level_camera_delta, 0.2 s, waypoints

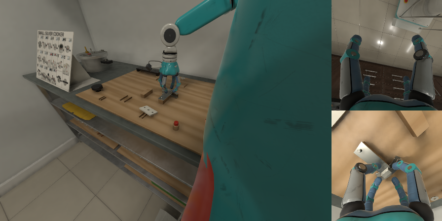R 16 244 483, 0 100 0, 50 0 86, 38, tips 0 -26 123, 25 0 123, 0 26 123, -26 0 123. L -344 142 -231, 0 100 0, 87 0 50, 126, tips 0 73 123, 73 0 123, 0 -73 123, -73 0 123. Base. Head -60 38. Camera 295, 0 62 79, 100 0 0

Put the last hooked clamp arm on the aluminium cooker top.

R501502500500500500499t500499500i500500500m500500500r501500500 B500500500 E501500
